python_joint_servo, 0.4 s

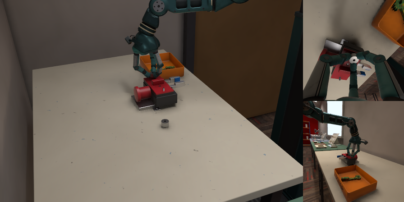R joints 17 22 65 10 -57 160, 512 -122 84, -16 0 -99, -99 0 16, 17, tips 0 -16 148, 15 9 150, -15 8 150. Torso joints 844. Base. Camera 782 850 535, -23 -84 -49, -96 28 -3
arm.servo_j([0.297, 0.379, 1.129, 0.182, -1.002, 2.787])
arm.gripper.move(0.017)
arm.move_thumb(0.000, -0.016, 0.148)
arm.move_index(0.015, 0.009, 0.150)
arm.move_middle(-0.015, 0.008, 0.150)
torso.move(0.844)
base.move(0.000, 0.000, 0.000)

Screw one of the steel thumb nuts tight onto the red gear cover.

arm.servo_j([0.295, 0.386, 1.131, 0.191, -1.026, 2.749])
arm.gripper.move(0.018)
arm.move_thumb(0.000, -0.017, 0.149)
arm.move_index(0.016, 0.009, 0.150)
arm.move_middle(-0.016, 0.009, 0.150)
